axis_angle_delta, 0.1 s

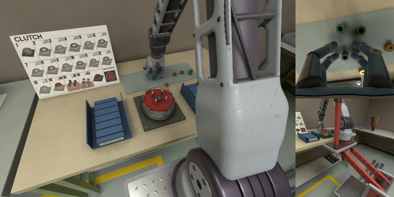R 850 -67 893, 24 -4 -97, -14 -99 0, 34, tips 18 -25 147, 18 25 147, -18 25 147, -18 -25 146. Base. Head -19 49. Camera 287 165 1374, 62 -21 -76, -32 -95 0

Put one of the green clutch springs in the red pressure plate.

position: 0.0 0.0 0.0; gripper: 2.6; thumb: 0.0 0.4 0.0; index: 0.0 -0.5 0.0; middle: 0.0 -0.4 0.0; ring: 0.0 0.4 0.0
base: 0.0 0.0 0.0
